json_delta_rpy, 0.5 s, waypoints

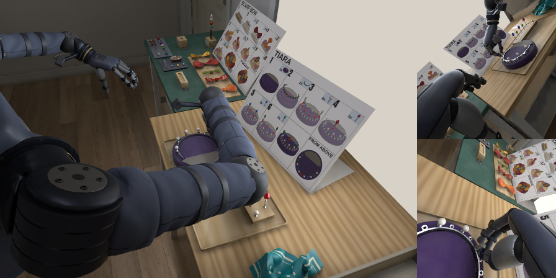R 642 23 73, 5 -3 -100, 80 60 2, 2, tips 14 37 124, 24 56 125, 6 52 124, -10 41 58, -21 40 53. L 546 366 146, 15 -31 -94, -41 84 -35, 96, tips 15 12 123, 21 -106 124, 4 -106 125, -13 -107 122, -28 -104 102. Base. Camera 7 -477 738, 59 47 -66, 63 -78 1

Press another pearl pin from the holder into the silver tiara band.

{"right": {"position": {"x": 0.3, "y": -1.2, "z": -11.0}, "rotation": {"roll": -0.2, "pitch": 0.2, "yaw": 0.0}, "grip": 0.00, "thumb": {"thumb_x": 1.2, "thumb_y": 9.2, "thumb_z": -2.9}, "index": {"index_x": -1.3, "index_y": -6.1, "index_z": -2.2}, "middle": {"middle_x": -0.5, "middle_y": -1.8, "middle_z": -0.8}, "ring": {"ring_x": -0.8, "ring_y": 2.1, "ring_z": -1.8}, "little": {"little_x": 0.1, "little_y": 0.8, "little_z": -1.0}}, "left": {"position": {"x": 0.7, "y": 0.0, "z": -0.5}, "thumb": {"thumb_x": 0.0, "thumb_y": -0.1, "thumb_z": 0.0}}}
